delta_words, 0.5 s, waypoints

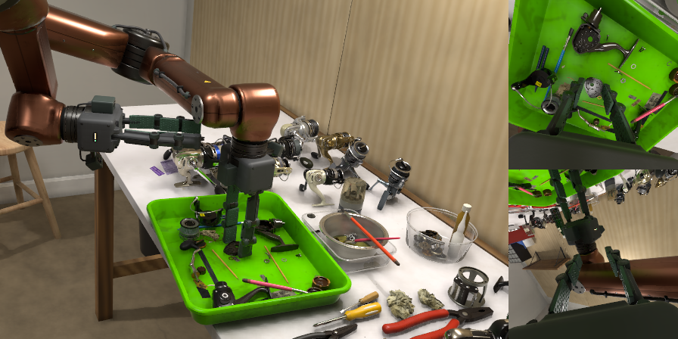R -73 367 908, 100 0 8, -8 0 100, 57. L 35 565 894, 0 100 0, 56 0 -83, 42. Camera 591, 5 42 90, 99 -12 0

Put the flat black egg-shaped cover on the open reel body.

R up 1 near 1 open 9 L right 2 up 65 away 3 ccw 8 close 6
